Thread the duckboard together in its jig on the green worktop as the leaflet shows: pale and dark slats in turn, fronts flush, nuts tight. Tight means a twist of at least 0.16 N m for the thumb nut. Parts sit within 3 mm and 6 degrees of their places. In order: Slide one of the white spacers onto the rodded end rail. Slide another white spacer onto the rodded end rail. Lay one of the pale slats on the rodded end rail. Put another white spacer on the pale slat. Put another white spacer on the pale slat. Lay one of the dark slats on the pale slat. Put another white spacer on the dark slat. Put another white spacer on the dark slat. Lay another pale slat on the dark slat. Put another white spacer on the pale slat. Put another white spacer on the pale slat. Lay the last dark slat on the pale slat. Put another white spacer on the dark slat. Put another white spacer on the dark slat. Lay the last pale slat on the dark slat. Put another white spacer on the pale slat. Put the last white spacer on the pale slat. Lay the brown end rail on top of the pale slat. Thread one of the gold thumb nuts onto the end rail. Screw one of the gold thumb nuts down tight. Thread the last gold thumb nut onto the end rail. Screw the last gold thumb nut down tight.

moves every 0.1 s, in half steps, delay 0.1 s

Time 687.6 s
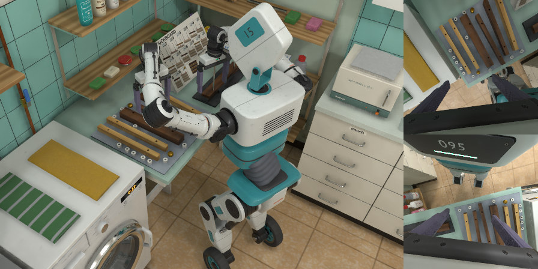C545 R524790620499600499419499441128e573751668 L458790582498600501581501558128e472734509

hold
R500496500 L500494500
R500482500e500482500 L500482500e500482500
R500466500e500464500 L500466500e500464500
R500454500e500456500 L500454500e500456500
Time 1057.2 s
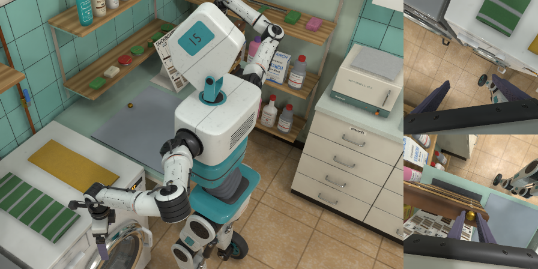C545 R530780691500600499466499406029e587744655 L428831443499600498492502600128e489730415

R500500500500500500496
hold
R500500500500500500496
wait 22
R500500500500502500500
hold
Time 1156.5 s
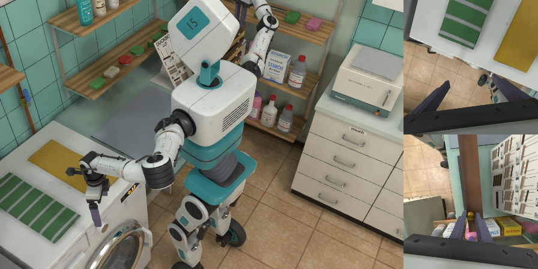C545 R559781740499600501430499572027e584745678 L417831476498600498500502600128e477732443

R500500500500536500496
R500500500500550500500
R500500500500554500500
R500500500500554500500
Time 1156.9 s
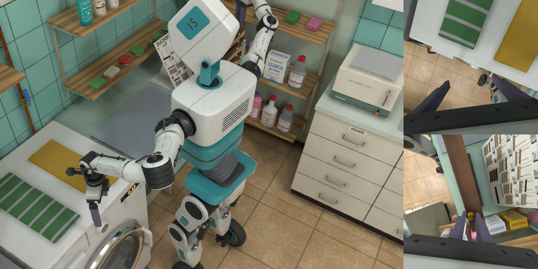C545 R559781740499600501448499586026e584745678 L417831476498600498500502600128e477732443

R500500500500554500500
R500500500500554500500
R500500500500554500500
R500500500500554500500e501494497
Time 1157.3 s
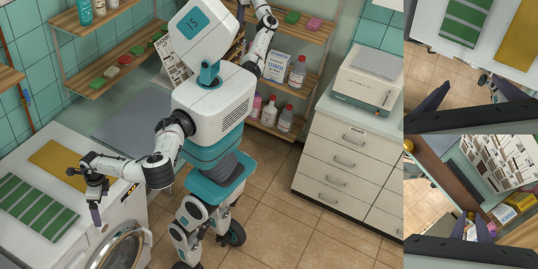C545 R558781740500600501482499598026e584746678 L417831476498600498500502600128e477732443

R500500500500556500500
R500500500500556500500
R498500501500554500500
R498500501500554500500
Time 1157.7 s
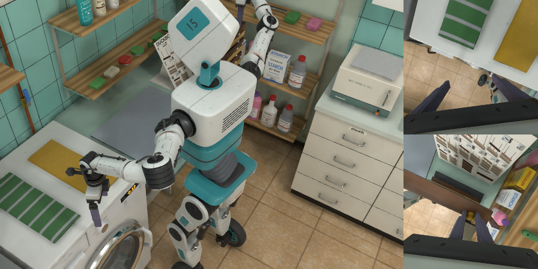C545 R558781741500600501524499597026e584745678 L417831476498600498500502600128e477732443

R498500501500554500500
R498500501500554500500
R500500500500554500500
R500500500500554500500
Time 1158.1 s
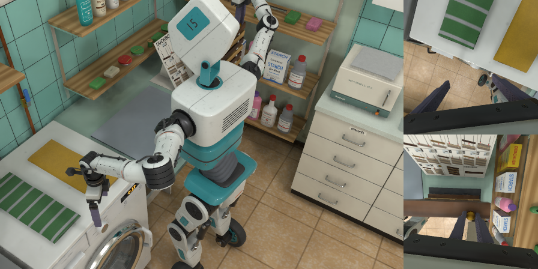C545 R557781742501600501565499576026e584745678 L417831476498600498500502600128e477732443

R500500500500554500500
R500502500500556500500
R500502500500556500500
R500502500500554500500
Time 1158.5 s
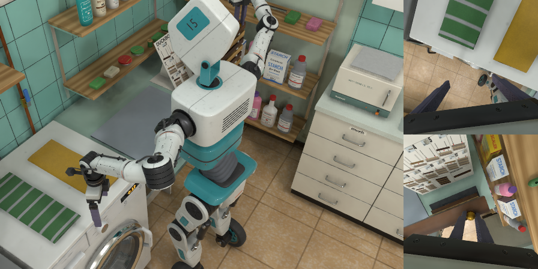C545 R558781742501600501588499547026e584746678 L417831476498600498500502600128e477732443

R498502501500554500500
R500500500500496500500
hold
hold
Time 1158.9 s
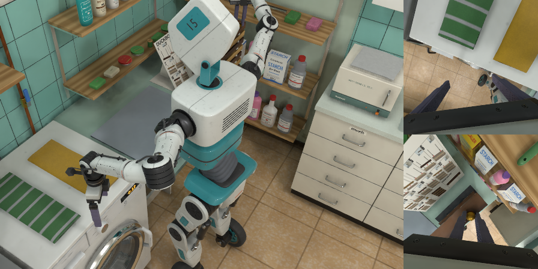C545 R558781743501600500598499520026e584746678 L417831476498600498500502600128e477732443

hold
hold
R500500500500498500490
hold
R500500500500500500500
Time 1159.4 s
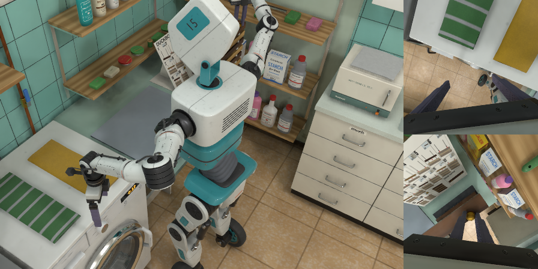C545 R558781743501600500597499525026e584746678 L417831476498600498500502600128e477732443

hold
hold
R500500500500504500500
R500500500500508500500
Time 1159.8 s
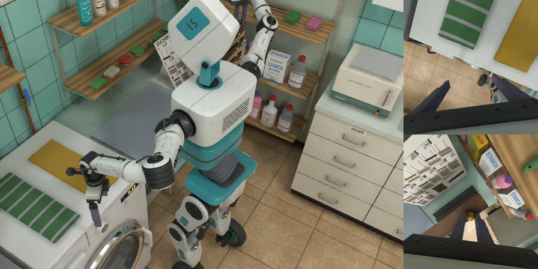C545 R558781743501600500597499525026e584746678 L417831476498600498500502600128e477732443

R500500500500508500500
R500500500500510500500
R500500500500510500500
R500498500500510500500
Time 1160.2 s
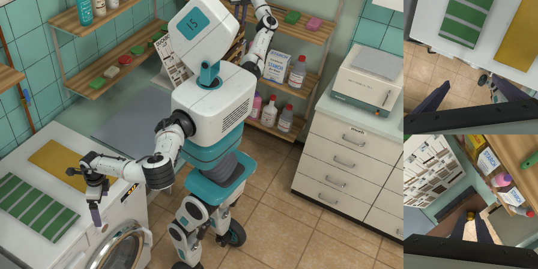C545 R558781743501600500598499519026e584746678 L417831476498600498500502600128e477732443

R500498500500510500500
R500498500500510500500
R500498500500508500500
R500498500500510500500
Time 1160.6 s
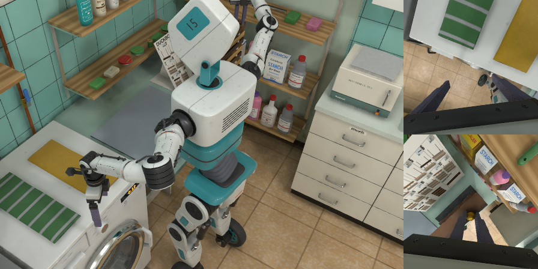C545 R558781743501600500599499513026e584746678 L417831476498600498500502600128e477732443

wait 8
R499496498
hold
hold
R499496498500504500500
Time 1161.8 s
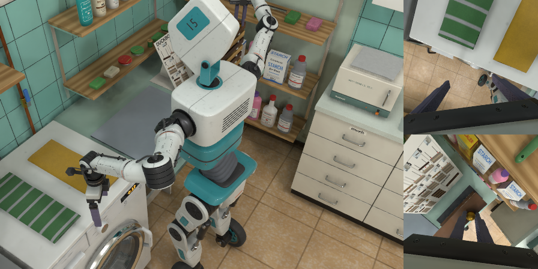C545 R558781743501600500600499508026e584746678 L417831476498600498500502600128e477732443

R499496498500508500500
R499496498500510500500
R499496498500510500500
R499498498500510500500
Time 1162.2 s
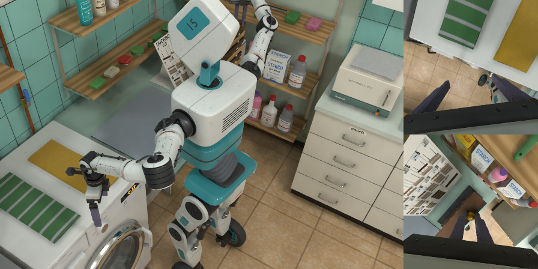C545 R558781743501600500600499503025e584746678 L417831476498600498500502600128e477732443

R499498498500510500500
R499498498500510500500
R499498498500510500500
hold
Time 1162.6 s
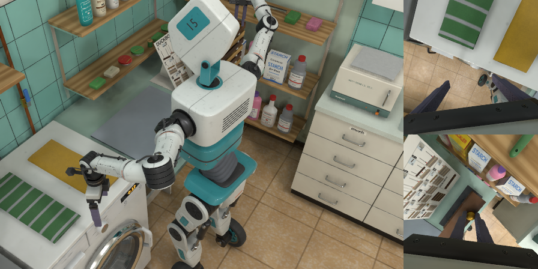C545 R558781743501600500600499497025e584746678 L417831476498600498500502600128e477732443

R499498498500504500500
R499498498500504500500
R499498498500504500500
R499498498500504500500
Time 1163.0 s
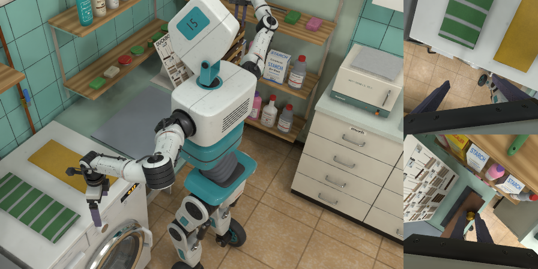C545 R558781743501600500600499493025e584746678 L417831476498600498500502600128e477732443

R499498498500504500500
R499498498500504500500
R499498498500506500500
hold
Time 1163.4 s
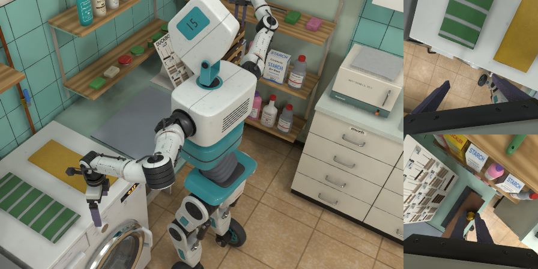C545 R558781743501600500600499491025e584746678 L417831476498600498500502600128e477732443

R499498498500504500500
R499498498500504500500
R500498500500504500500
R500498500500504500500
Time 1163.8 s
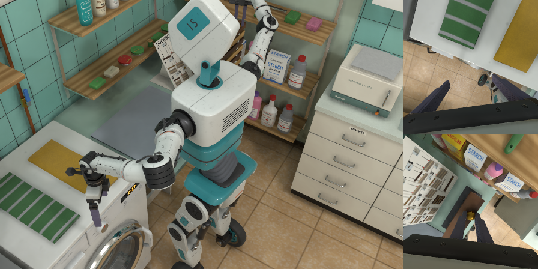C545 R558781743501600500599499489025e584746678 L417831476498600498500502600128e477732443

R500498500500504500500
R500498500500504500500
R500498500500506500500
hold
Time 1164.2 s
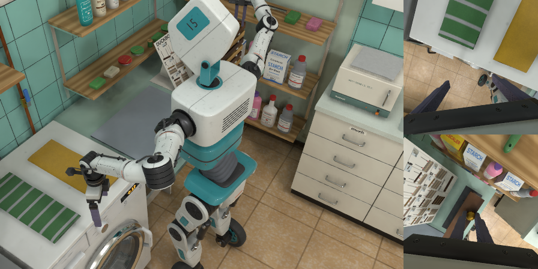C545 R558781743501600500599499486025e584746678 L417831476498600498500502600128e477732443

R500498500500504500500
R500498500500504500500
R500498500500506500500
hold
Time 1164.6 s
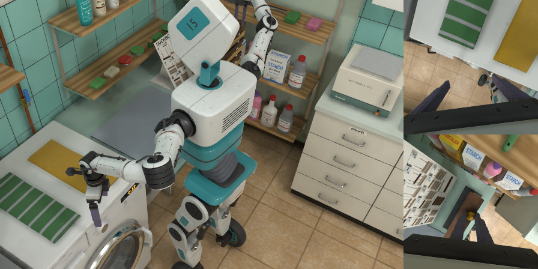C545 R558781743501600500599499484025e584746678 L417831476498600498500502600128e477732443

R500500500500500500500
R500500500500498500500
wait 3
R500500500500500500500
R500500500500502500500
R500500500500504500500
R500500500500506500500
